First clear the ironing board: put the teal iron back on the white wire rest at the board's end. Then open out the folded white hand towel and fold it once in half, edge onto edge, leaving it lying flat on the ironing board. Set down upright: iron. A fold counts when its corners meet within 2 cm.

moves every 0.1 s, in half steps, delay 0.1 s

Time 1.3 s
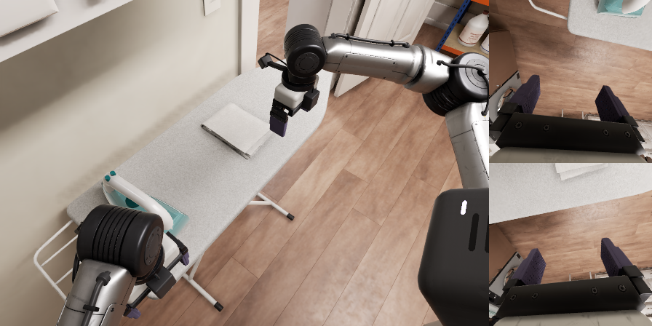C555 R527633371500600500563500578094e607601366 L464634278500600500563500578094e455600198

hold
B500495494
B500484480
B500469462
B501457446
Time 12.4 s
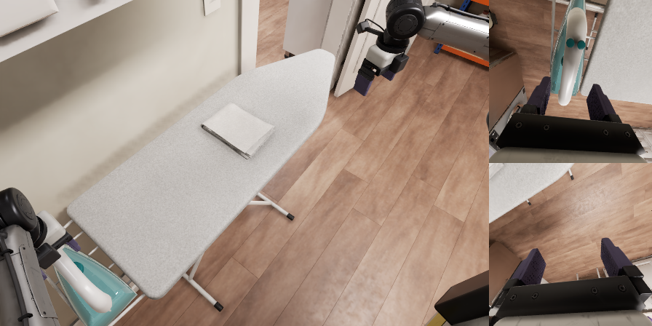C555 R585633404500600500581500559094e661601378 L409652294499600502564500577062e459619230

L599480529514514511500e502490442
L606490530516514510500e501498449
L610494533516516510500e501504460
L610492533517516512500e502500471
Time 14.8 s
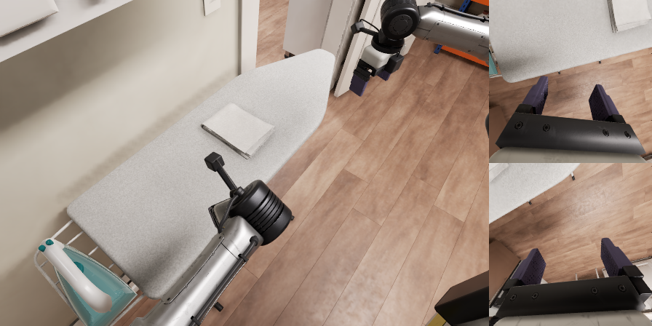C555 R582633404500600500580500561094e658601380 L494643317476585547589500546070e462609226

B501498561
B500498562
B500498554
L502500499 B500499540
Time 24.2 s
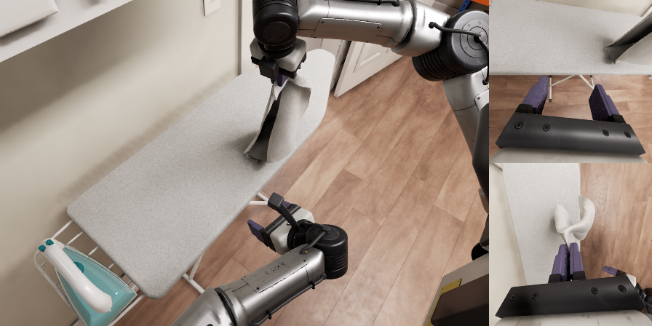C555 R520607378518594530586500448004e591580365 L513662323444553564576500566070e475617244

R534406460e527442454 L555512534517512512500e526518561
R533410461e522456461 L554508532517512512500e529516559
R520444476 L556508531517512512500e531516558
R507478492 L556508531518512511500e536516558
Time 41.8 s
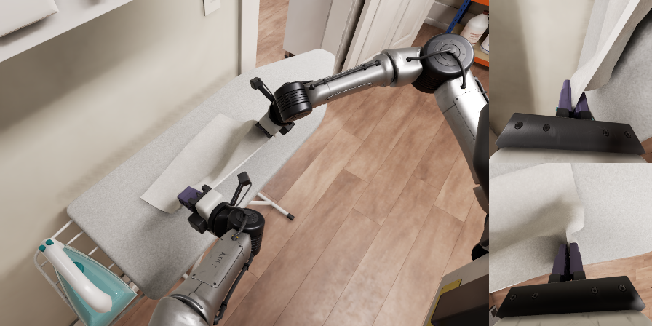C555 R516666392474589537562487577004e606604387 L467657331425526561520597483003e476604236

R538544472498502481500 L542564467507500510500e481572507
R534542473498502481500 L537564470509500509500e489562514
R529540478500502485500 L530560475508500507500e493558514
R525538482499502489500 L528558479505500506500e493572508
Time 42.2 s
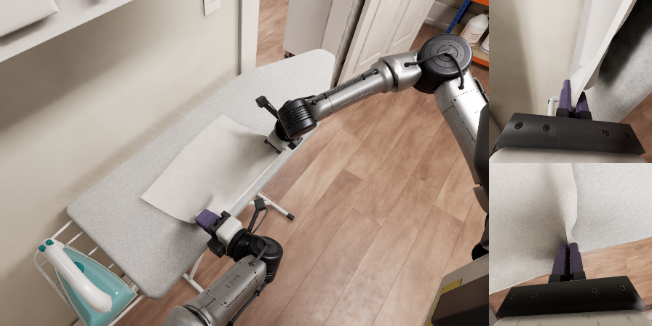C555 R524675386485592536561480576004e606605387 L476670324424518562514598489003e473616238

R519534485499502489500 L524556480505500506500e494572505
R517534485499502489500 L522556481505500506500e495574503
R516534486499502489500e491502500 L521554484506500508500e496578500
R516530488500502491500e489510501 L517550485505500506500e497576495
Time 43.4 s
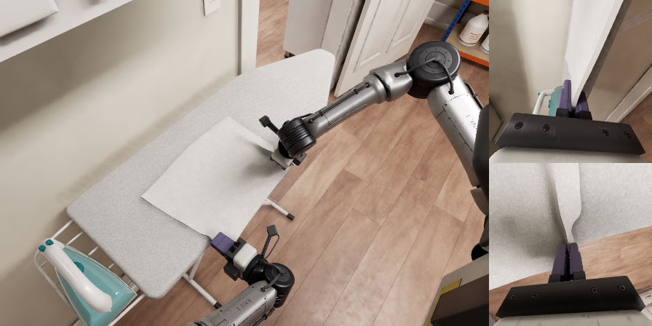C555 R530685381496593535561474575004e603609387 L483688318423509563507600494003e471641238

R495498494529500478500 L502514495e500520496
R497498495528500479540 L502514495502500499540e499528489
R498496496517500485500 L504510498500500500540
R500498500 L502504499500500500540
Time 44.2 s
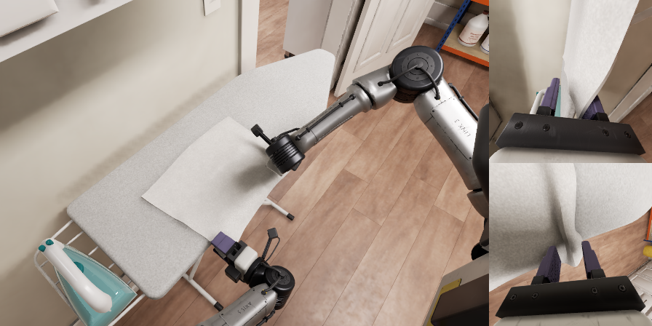C555 R529685380510583554555450567038e592608382 L483690318422508563506600495037e471646237

hold
R503498501
R510490507502498504500 L500502500
R518480511505494506500 L502504499
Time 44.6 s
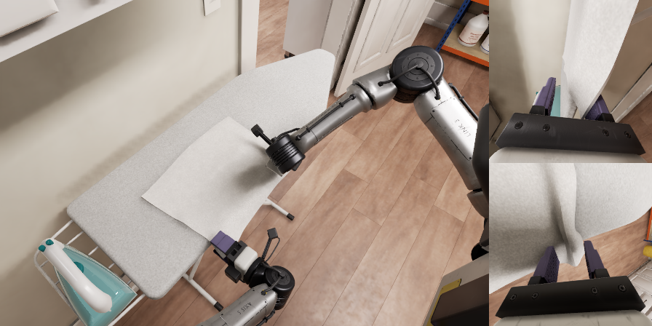C555 R529684380510583554555450567044e592608382 L483690318422509563507600495048e471646237

R524474513506494508500e541496518 L502506499
R525476511508492507500e543506522 L502506499
R524482504512486503500e534504515 L502506499
R522490496520478500500e520494506 L502506499
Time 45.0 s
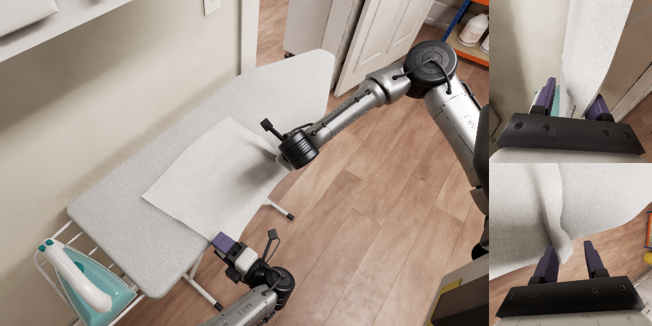C555 R534680383502581559553449568044e600607385 L484692318422508563507600495048e471646237

R523494494525474497500e516500506
R525494493525472497500e518512510
R525494493525472497500e520508510
R525494493525472497500 L500500500
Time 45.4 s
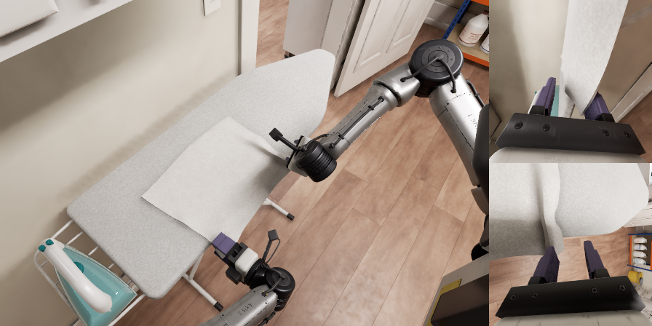C555 R539678381491570571540437567044e604608387 L484692318422508563507600495048e471647238

R523494492525474497500
R523496492523474498500e513508505
R518506492523472498500e514524511
R513516494525472497500e507528510
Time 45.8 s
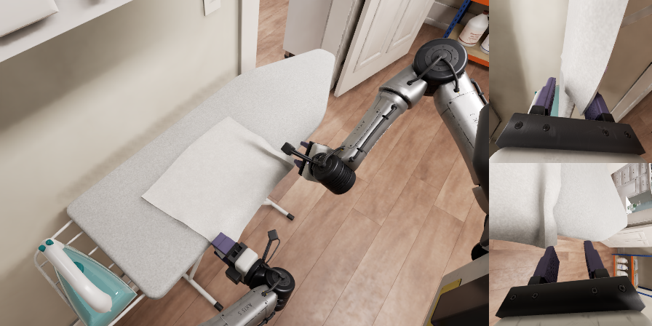C555 R544677380477557579526425561044e607608388 L484692317422509563507600495048e471647237

R508520494525474497500e502532510
R508520494525474497500e505538511
R510522493525474497500e511542515
R508522494523472498500e515542513
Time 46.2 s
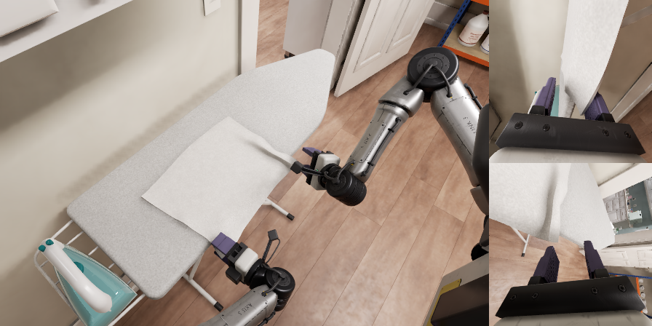C555 R546681378462542582513415550044e609615390 L484692317422508563507600495048e471647237

R507522492523472498500e517542512
R507520492525472497500e518540511
R503520497523474498500e526542512
R499516503522476499500e527534510
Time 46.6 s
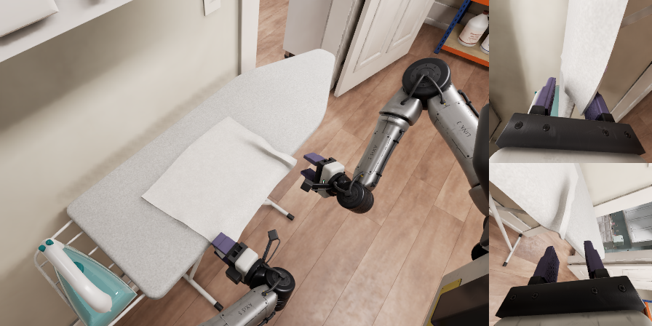C555 R548685377446529579503407536044e612624393 L484692318422509563507600495048e471647238

R496516506522478499500e529532511
R494514505522476499500e530532508
R494514505522476499500e535530508
R495516504521476497500e536528507
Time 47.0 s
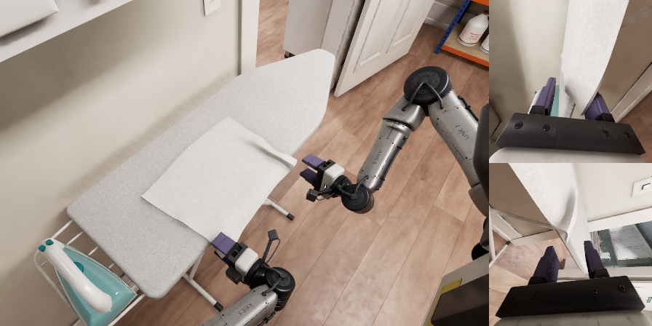C555 R546689378434518573497402521044e618631395 L484692318422509563507600495048e471647238

R497516503521476497500e536528506
R497514503519478498500e533524505 Le500500500
R498510501513486499500e523518503
hold
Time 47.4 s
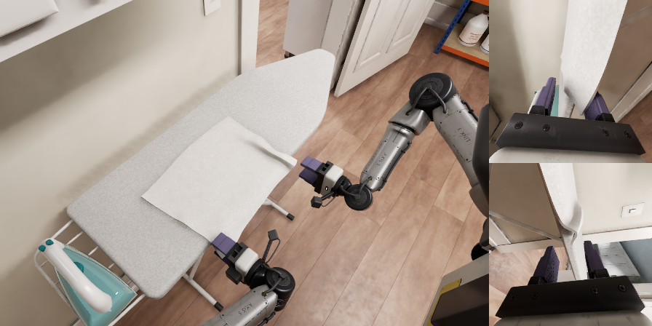C555 R546692379423510563493400507044e625636396 L484692318422509563507600495048e471647238

hold
hold
hold
R481500511500490500500e513504499 L504500498
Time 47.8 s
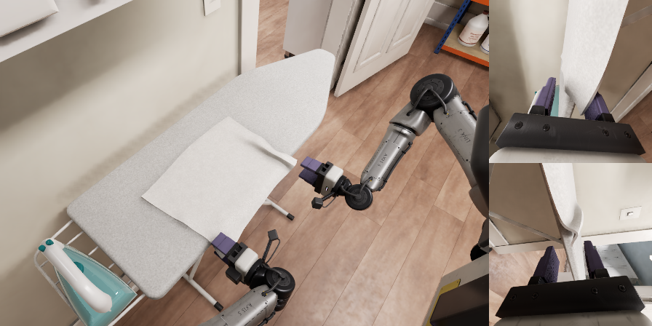C555 R546692378423509563493400506044e626637396 L484692318422509563507600495048e471647237

R462502518500480500500e523506503 L508500494e498508492
R454502524500476500500e527508501 L510498493e498516486
R458502519500478500500e522510501 L508500494e498518486
R475500512500486500500e515506500 L505498496e501514493
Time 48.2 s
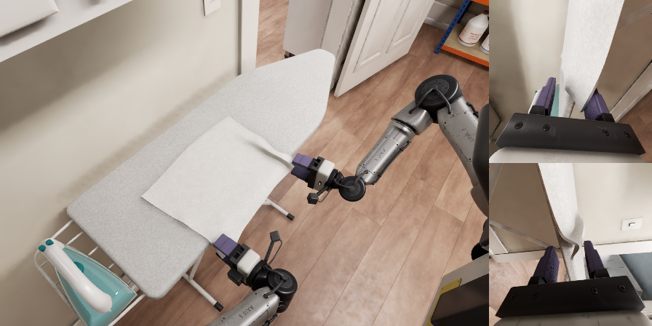C555 R538692382415509552493400505044e629638396 L485692316422509563507600495048e471649236

R491500504
hold
R500500500500500500460 L500500500500500500460
R500500500500500500460 L500500500500500500460
R500500500500500500460 L500500500500500500460
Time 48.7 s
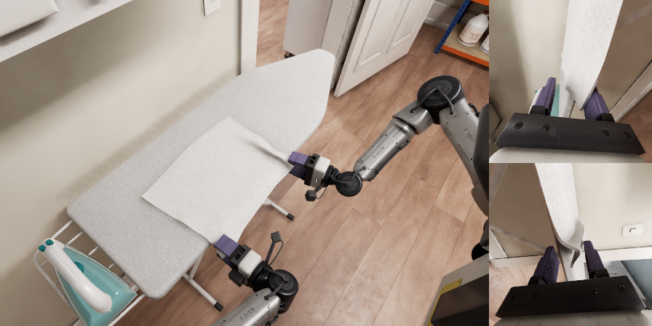C555 R536692383413509549492400504044e631639396 L486692316422509563507600495048e471650235

hold
R500500500500500500462
L500500500500500500461
hold
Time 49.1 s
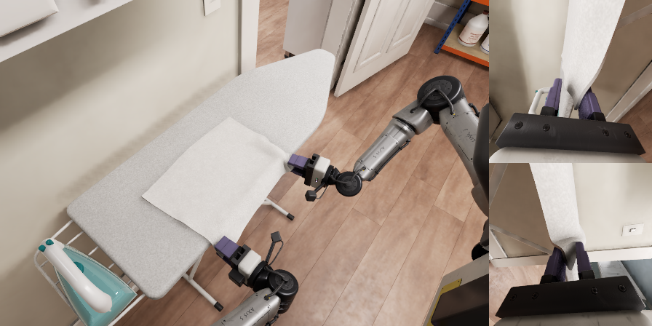C555 R536692383413509549492400504020e631639396 L486692316422509563507600495030e471650235

hold
hold
hold
hold
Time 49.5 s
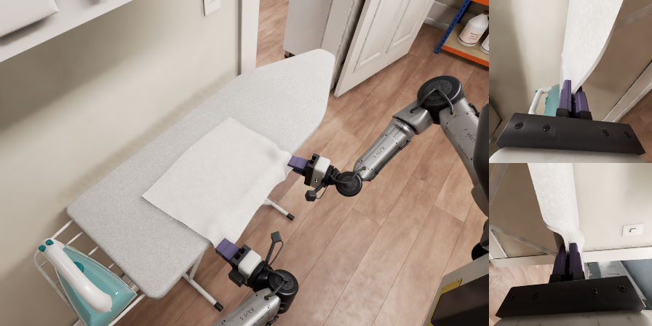C555 R536692383413509549492400504003e631639396 L486692316422509563507600495003e471650235

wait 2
R499484503499510498500e503500501 L493468503496500495500
R498468505497518497500e506508499 L485434507491502491500
R500454504496522495500e509502500 L485410505488502488500
R501448502495522494500e507496501 L493406499487500486500
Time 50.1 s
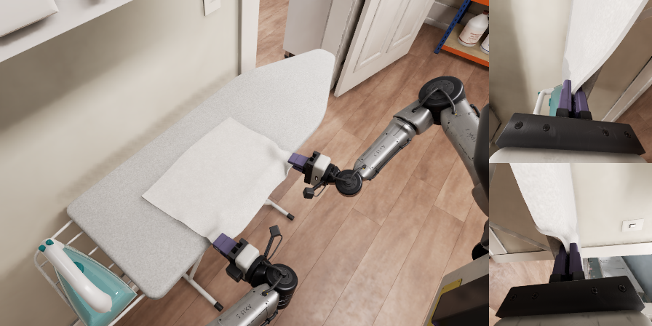C555 R536688384417511555491401507003e632640396 L484683317423514563511599491003e470645233

R504432498493514490500 L503402497489500485500
R507420497490506487500 L508398494489500485500e498422477
R509406496489502485500 L510398493489500485500e501420478
R508400494489500485500 L510400493486500484500e506424480
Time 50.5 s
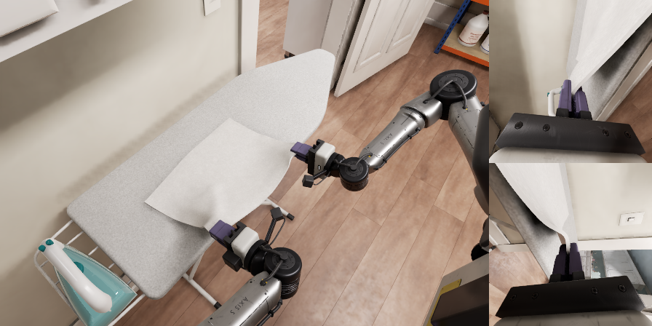C555 R537675383423519561486402512003e635635396 L484665316425526561520597483003e468630228

R509398491489500485500 L511404491486500484500e507434477
R511402491486500484500 L515406489488500484500e510436478
R513404490486500484500 L516410488489500485500e513434481
R513406490486500484500 L513414490487500486500
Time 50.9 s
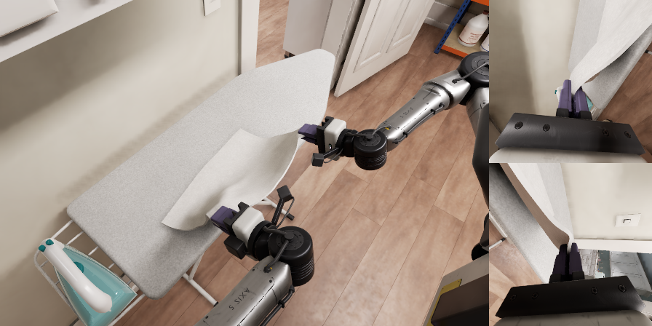C555 R539652381427534559474406521003e641620395 L487642314429541558532591474003e470615223

R515410489489500485500 L511420491486500484500
R515414489489500485500 L506430495488498484500
R511422491486500484500 L496452502489498485500
R506430495486500484500 L484472514491500489500
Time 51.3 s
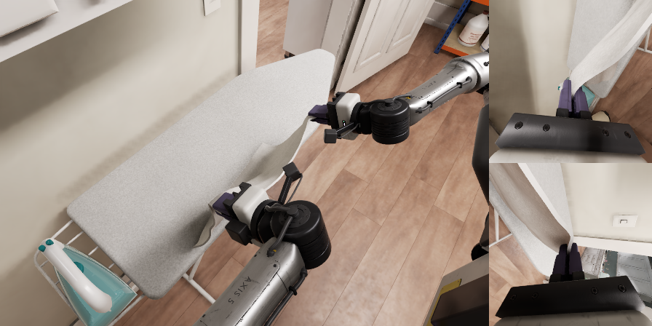C555 R542636379430545556465410528003e646609392 L489628312434552554540586467003e473604220

R495450504489500485500 L468496526494500492500
R482474513491502489500e483472492 L455516536495500494500
R468498526493502490500e475484498 L443530544495500494500
R455516536495500494500e466496502 L439532550495500494500
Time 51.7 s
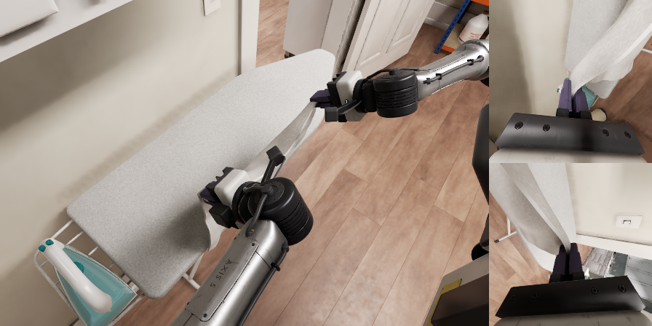C555 R540625380436557552456418536003e646602390 L482627318438560550546580462003e473604222

R446528545495500494500e459504506 L437532553496500495500
R439532550496500495500e452506505 L433532555496500495500
R436534552496500495500e447508505 L430532554497500495500
R435532554496500495500e444512504 L430530554497500495500
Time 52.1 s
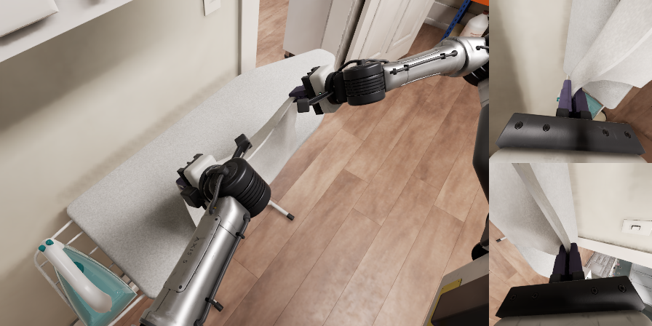C555 R531629388438561550453421538003e637602390 L470633328440564548549577460003e472609228

R433532555495500494500e441510501 L431528556496500495500
R431530556495500494500e437510498 L432526558496500495500
R429528557496500495500e434510495 L433526555496500495500
R429526557496500495500e433512493 L434528552496500495500
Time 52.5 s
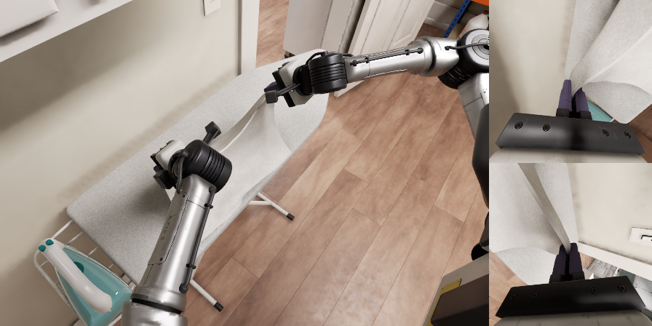C555 R515636401441566547449425542003e625604390 L454639341443568546553573457003e473613237

R433528555496500495500 L438532548
R436528552496500495500 L444532546499500498500
R441530549498500496500 L449536541499500498500
R444534546499500498500 L456536538499500498500
